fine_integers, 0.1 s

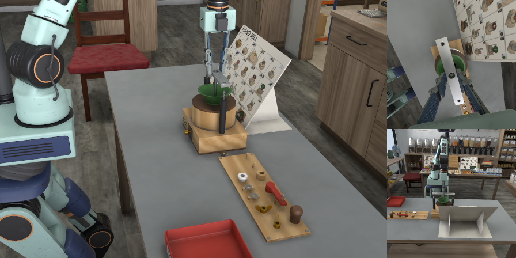R 547 122 1050, 2 0 -100, 100 -1 2, 30. Base. Camera 141 -1052 1521, 24 84 -49, 96 -27 2
54669,12179,104970,22254,22062,235,2964,0,0,0

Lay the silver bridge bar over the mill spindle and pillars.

54614,12309,104470,22254,22069,227,0,2,-1,0
